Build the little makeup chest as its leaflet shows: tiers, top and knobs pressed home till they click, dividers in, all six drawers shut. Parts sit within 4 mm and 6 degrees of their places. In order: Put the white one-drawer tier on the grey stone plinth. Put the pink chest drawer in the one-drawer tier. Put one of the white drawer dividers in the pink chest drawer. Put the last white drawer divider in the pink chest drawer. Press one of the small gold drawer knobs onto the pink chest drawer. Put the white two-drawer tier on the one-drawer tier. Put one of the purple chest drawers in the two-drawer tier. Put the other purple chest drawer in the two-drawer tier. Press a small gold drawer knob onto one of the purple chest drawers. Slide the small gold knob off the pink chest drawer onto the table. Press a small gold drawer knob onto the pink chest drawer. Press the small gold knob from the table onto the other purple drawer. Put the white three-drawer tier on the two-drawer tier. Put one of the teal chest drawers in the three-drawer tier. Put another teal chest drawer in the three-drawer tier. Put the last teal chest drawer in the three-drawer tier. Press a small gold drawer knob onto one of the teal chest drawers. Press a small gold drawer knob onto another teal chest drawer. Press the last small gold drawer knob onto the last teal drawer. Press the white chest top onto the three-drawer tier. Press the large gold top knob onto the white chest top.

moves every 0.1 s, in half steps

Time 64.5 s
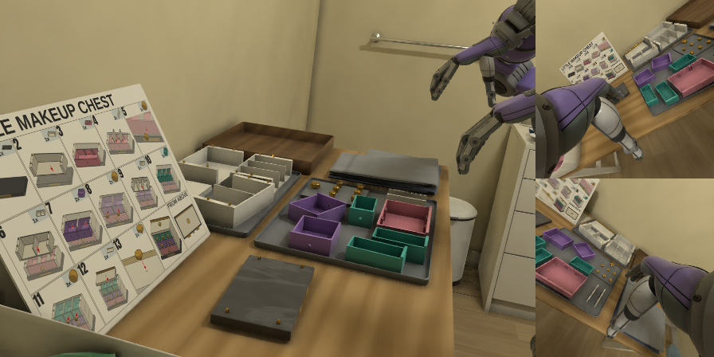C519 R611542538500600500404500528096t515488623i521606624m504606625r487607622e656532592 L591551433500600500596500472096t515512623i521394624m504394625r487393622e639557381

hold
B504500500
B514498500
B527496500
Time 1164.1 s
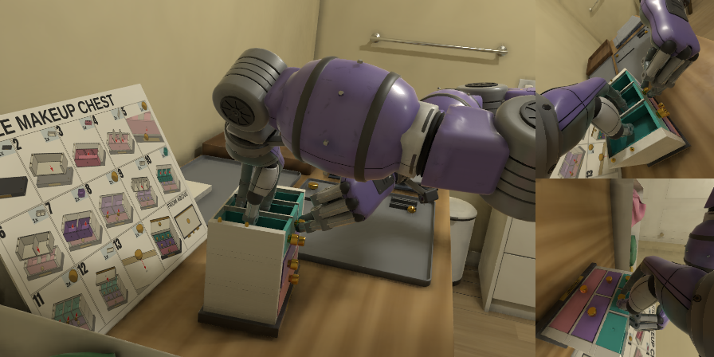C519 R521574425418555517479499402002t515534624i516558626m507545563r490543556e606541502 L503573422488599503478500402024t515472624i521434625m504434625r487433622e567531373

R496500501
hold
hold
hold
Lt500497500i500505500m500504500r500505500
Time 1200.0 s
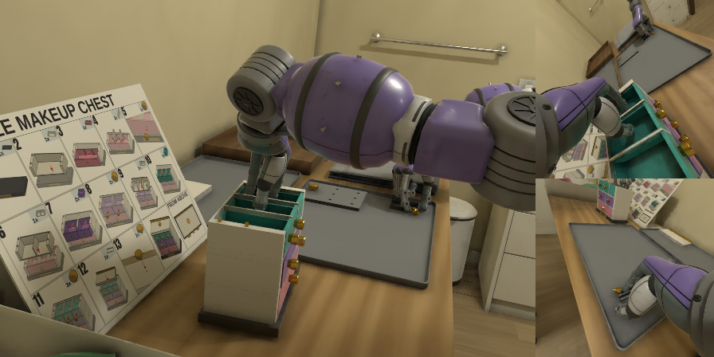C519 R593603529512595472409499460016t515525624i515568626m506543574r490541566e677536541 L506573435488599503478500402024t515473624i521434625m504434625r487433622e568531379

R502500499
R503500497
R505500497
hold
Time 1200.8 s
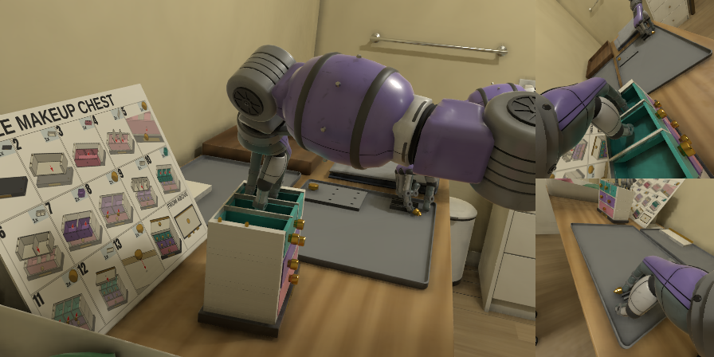C519 R594603528512595472409499459016t515525624i515568626m506543574r490541566e678536541 L506573435488599503478500402024t515473624i521434625m504434625r487433622e568531379

R504500501
R504500499
hold
hold
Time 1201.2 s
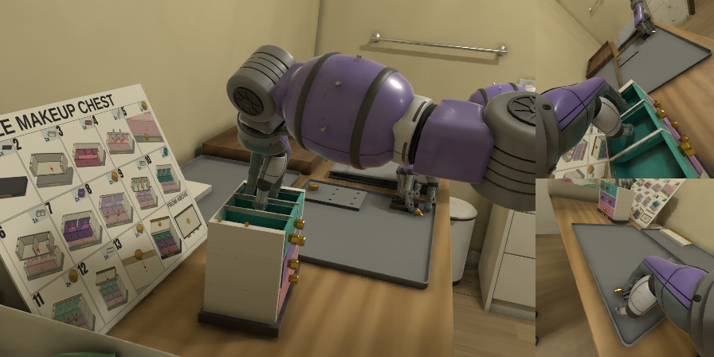C519 R595603528512595472409499459016t515525624i515568626m506543574r490541566e679536541 L506573435488599503478500402024t515473624i521434625m504434625r487433622e568531379

hold
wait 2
R500500502500494500500
R500500502500486500500
R500500502500482500500
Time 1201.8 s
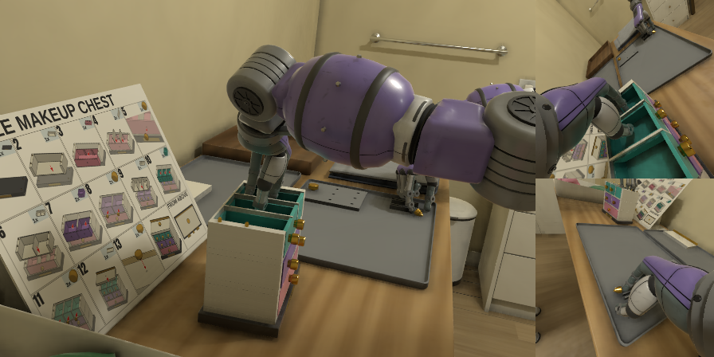C519 R595603528514595472411499454016t515525624i515568626m506543574r490541566e677536541 L506573435488599503478500402024t515473624i521434625m504434625r487433622e568531379

R500500500500482500500
R500500502500482500500
R500500502500482500500
R500500502500482500500
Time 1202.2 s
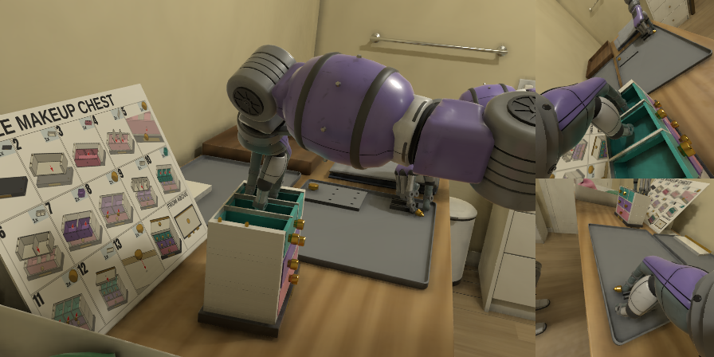C519 R595603529517595474418499442016t515525624i515568626m506543574r490541566e674538541 L506573435488599503478500402024t515473624i521434625m504434625r487433622e568531379

R500500500500484500500
R500500500500490500500
hold
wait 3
R498498500
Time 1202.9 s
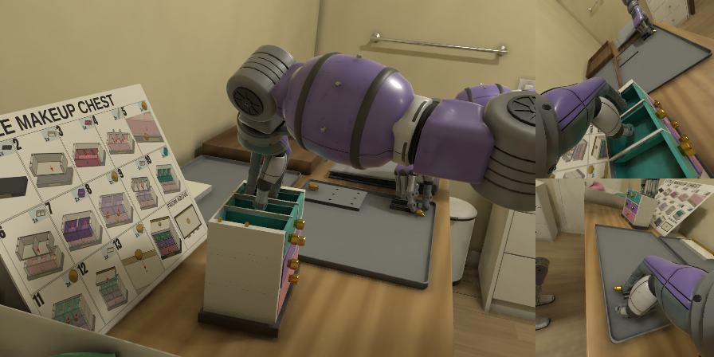C519 R595603529518595475422499437016t515525624i515568626m506543574r490541566e671539541 L506573435488599503478500402024t515473624i521434625m504434625r487433622e568531379

R498496500
R498494500
R498492500500498500500
R497490495500494500500e494492501
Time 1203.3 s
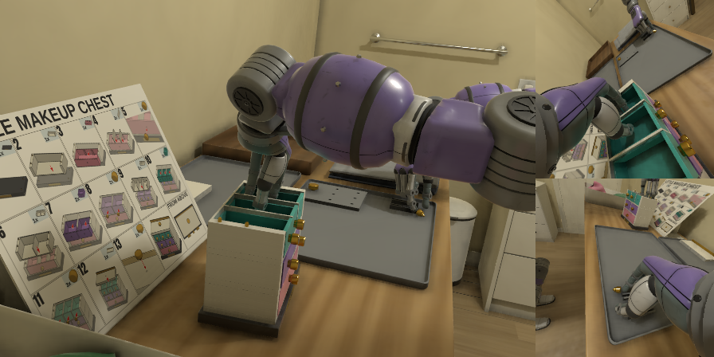C519 R595601529519595475422499437016t515525624i515568626m506543574r490541566e671539541 L506573435488599503478500402024t515473624i521434625m504434625r487433622e568531379

R496490493500492500500
R496490491500490498500
R496492489500486498500
R495494487500484500500
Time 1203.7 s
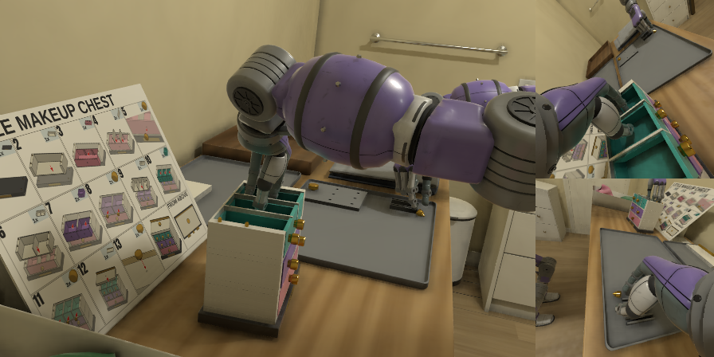C519 R594599527521595477428500431016t515525624i515568626m506543574r490541566e668538541 L506573435488599503478500402024t515473624i521434625m504434625r487433622e568531379

R495496487500484500500
R495498487502484500500
R494500488502484500500
R496502489500486500500
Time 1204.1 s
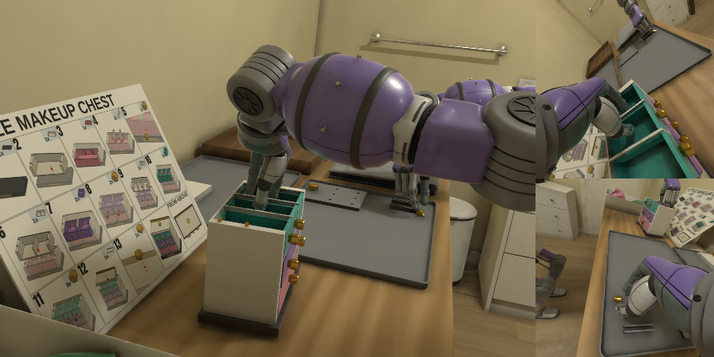C519 R593599524523595480435500424016t515525624i515568626m506543574r490541566e664539540 L506573435488599503478500402024t515473624i521434625m504434625r487433622e568531379

R497506493500488500500
R500508498500488498500
R500508498500488498500
R499506498500490500500
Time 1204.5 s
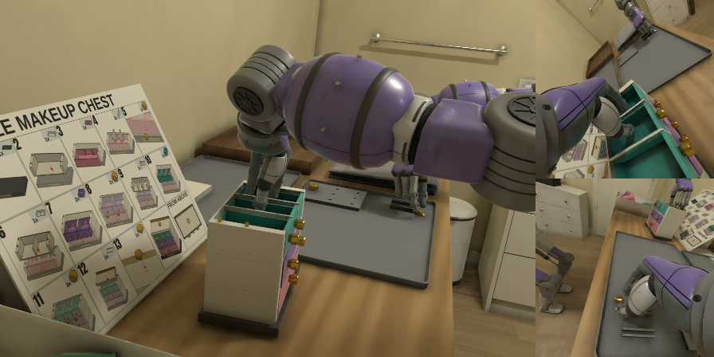C519 R593600523526595483444500417016t515525624i515568626m506543574r490541566e661540540 L506573435488599503478500402024t515473624i521434625m504434625r487433622e568531379

R498504500500494500500
R500502500
hold
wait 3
R500502500
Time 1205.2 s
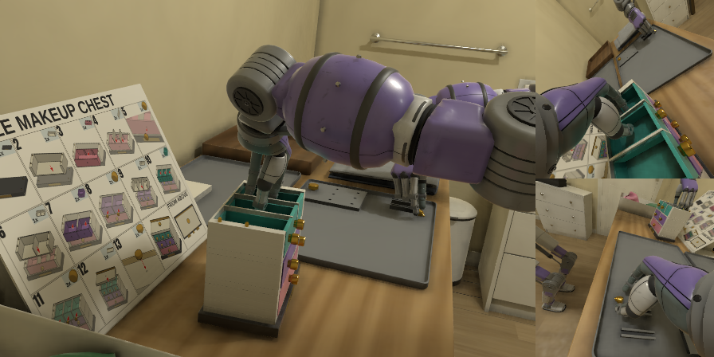C519 R593601523526595484446500416016t515525624i515568626m506543574r490541566e660541540 L506573435488599503478500402024t515473624i521434625m504434625r487433622e568531379

R500504500
R500504500
R500504502
R500506500
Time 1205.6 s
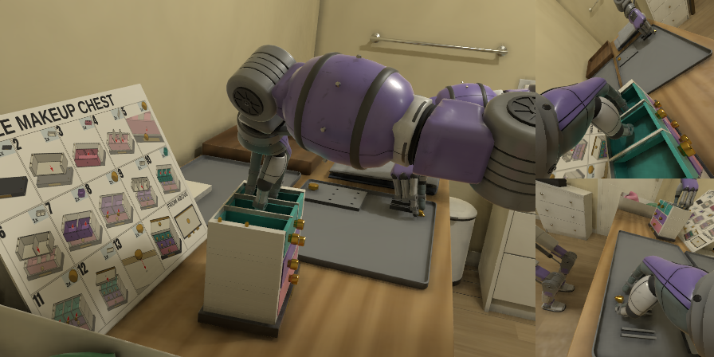C519 R592602523526595484446500416016t515525624i515568626m506543574r490541566e660541540 L506573435488599503478500402024t515473624i521434625m504434625r487433622e568531379

R500506500
R502506500
hold
R500502500
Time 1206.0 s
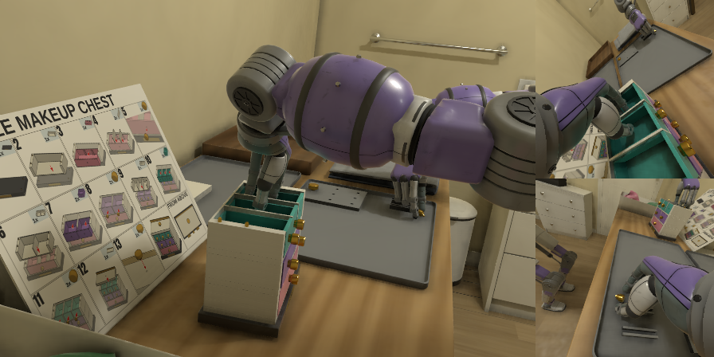C519 R593603523526595484446500416016t515525624i515568626m506543574r490541566e660541539 L506573435488599503478500402024t515473624i521434625m504434625r487433622e568531379

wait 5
R500502502
hold
R500504500
hold
hold
hold
Rt500505500i500495500
hold
